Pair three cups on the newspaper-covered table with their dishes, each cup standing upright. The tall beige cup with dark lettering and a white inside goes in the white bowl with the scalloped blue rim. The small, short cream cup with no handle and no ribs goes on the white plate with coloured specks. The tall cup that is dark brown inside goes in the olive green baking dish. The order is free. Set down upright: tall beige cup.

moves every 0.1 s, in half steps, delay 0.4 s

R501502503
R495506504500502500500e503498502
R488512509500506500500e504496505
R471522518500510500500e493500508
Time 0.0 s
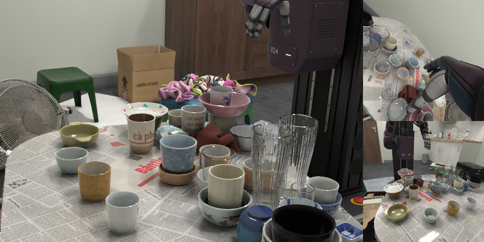C520 R558561577500600500413500450080t513490603i518589604m503589605r489590602l476588586e538496640

R455534527500516500500
R442544534500522500500
R434554536500526500500e474508506
R429560536499528502500e480508503
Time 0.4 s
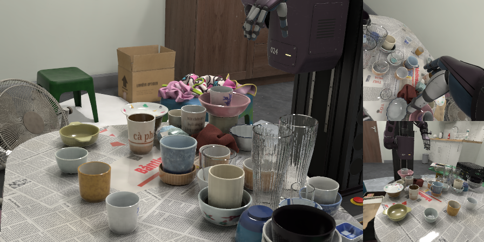C520 R556563578501600500412500453080t513490603i518589604m503589605r489590602l476588586e538495641

R430560534499528502500e489506499
R429560533500528500500e483512497
R428558535500528500500e472520496
R428562538500528500500
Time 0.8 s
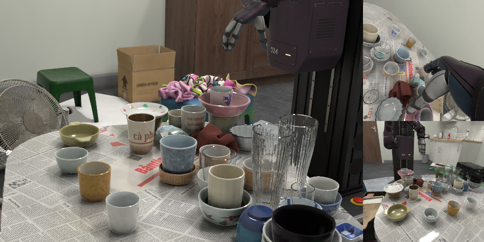C520 R542573584501600500405501469080t513490603i518589604m503589605r489590602l476588586e533497643

R435566535499526502500
R438572537501528503500
R445572540501528503500
R458572538500524500500e448554487
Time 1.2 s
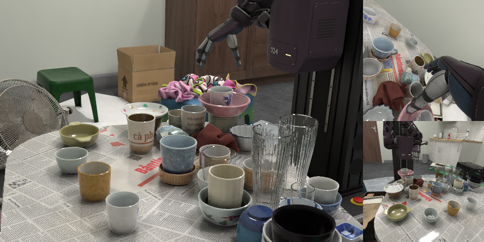C520 R527586592501600499401501489080t513490603i518589604m503589605r489590602l476588586e529499644

R474568529500522500500e451558484
R487556520499518502500
R496538511499510502500
R499520506500506500500
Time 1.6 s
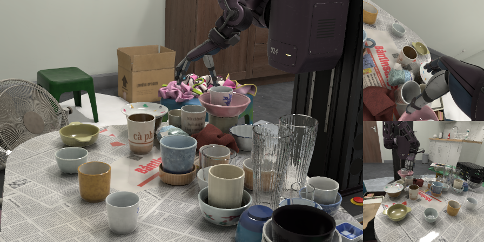C520 R514601599500600500400500510080t513490603i518589604m503590605r489590602l476588586e521507641

hold
hold
hold
R501502503
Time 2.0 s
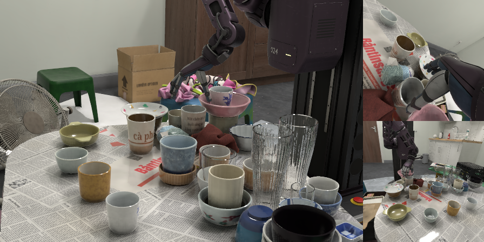C520 R511612603500600499402501520080t513490603i518589604m503590605r489590602l476588586e514516638

Re499500493
Re498498487
Re495496484
R502504501e495496481
Re495496481
Re495496481
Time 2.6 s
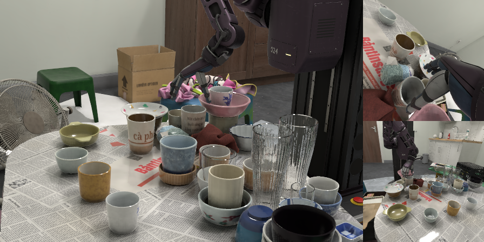C520 R511612603500600499402501521080t513490603i518589604m503590605r489590602l476588586e513517637

Re493494480
Re493494480
Re495496481
R501502503e495496484
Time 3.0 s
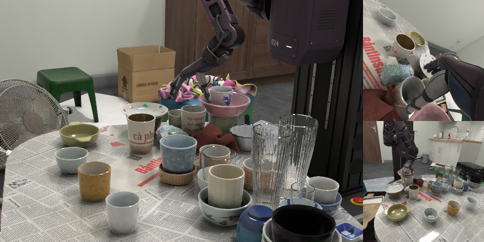C520 R511612603500600500402500521080t513490603i518589604m503590605r489590602l476588586e512515634

Re496496486
Re497498489
R501500503e498498492
hold
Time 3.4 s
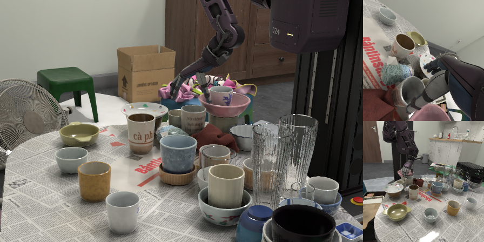C520 R511612603500600500402501521080t513490603i518589604m503590605r489590602l476588586e511514630

hold
hold
hold
hold
